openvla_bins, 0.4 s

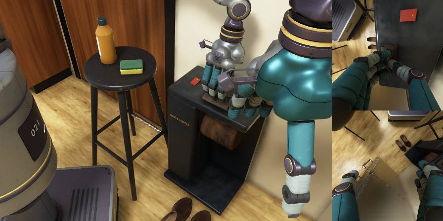R 203 75 556, 1 73 68, -9 -68 73, 202, tips 0 -119 232, 37 116 235, 0 116 235, -37 116 235. L 213 -73 1147, -9 80 59, 63 -41 65, 2, tips 0 14 231, 37 -2 233, 0 -16 237, -37 -7 233. Camera 781, -1 -73 -68

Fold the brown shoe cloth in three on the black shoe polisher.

128 128 128 128 128 128 255 128 128 128 128 128 128 128 128 128 128 128 128 128 128 128 128 128 128 5 128 130 128 128 127 128 128 129 128 128 126 129
